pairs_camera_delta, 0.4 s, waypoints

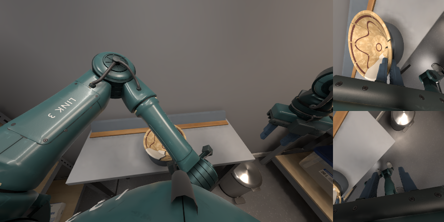R 364 93 376, 0 74 67, 90 30 -33, 47. L 30 188 446, -21 21 96, 29 95 -14, 7. Base. Head 6 42. Camera 532, 0 -74 -67

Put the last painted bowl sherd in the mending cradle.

R: position x=+0 y=+0 z=+0 | L: position x=-4 y=+5 z=+15 grip=-7 | base forward=+0 left=+0 turn_left=+0.0
